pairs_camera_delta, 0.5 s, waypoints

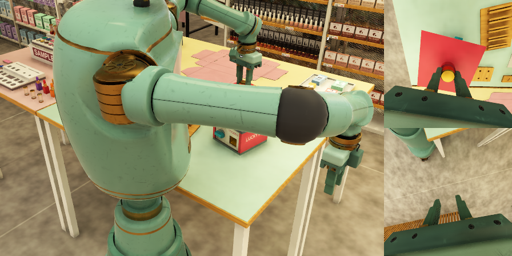R 345 138 944, 0 86 52, 65 -40 65, 37. L 186 -162 1389, 0 86 52, -64 -40 66, 31. Base. Camera 831, 0 -85 -52

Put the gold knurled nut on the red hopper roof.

R: position x=+0 y=+0 z=+0 | L: position x=+0 y=+3 z=+3 rotation rx=+0.2 ry=+41.4 rz=+25.1 grip=-10 | base forward=+0 left=+0 turn_left=+0.0
